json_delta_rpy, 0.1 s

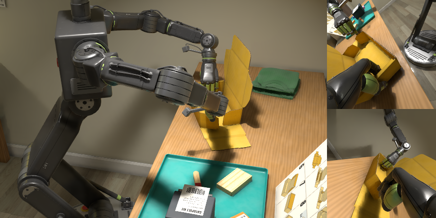R 461 -128 904, 21 31 -93, 5 94 32, 0, tips 21 44 80, 17 47 124, 6 44 75, -10 40 67, -23 39 60. L 507 142 867, 4 17 -98, 23 96 18, 4, tips 17 -36 124, 23 -56 125, 4 -53 124, -12 -53 120, -27 -53 109. Base. Camera 67 -1422 1732, 14 85 -50, 98 -17 -2

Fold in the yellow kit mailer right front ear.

{"right": {"position": {"x": 1.1, "y": 1.5, "z": 0.2}}, "left": {"grip": 0.00}}
